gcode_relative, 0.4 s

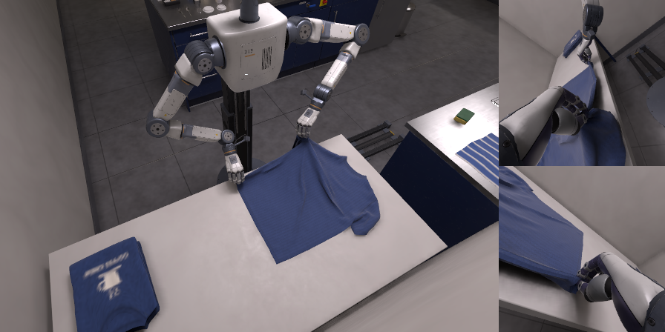R 316 -193 45, 29 -4 -96, 95 -14 29, 0, tips 15 49 121, 24 57 126, 3 56 125, -12 51 122, -28 53 109. L 282 185 160, 20 -7 -98, -25 96 -12, 0, tips 19 -50 121, 25 -60 127, 4 -53 124, -13 -50 122, -27 -52 109. Base. Camera 996 -490 1183, -52 27 -81, 46 89 0

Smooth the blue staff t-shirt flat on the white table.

T1 G91 G1 X-11.3 Y1.1 Z0.7 A-0.5 B-0.7 C-0.5 S0.0
T2 G91 G1 X-6.8 Y2.0 Z13.5 A0.0 B0.0 C0.5 S0.0
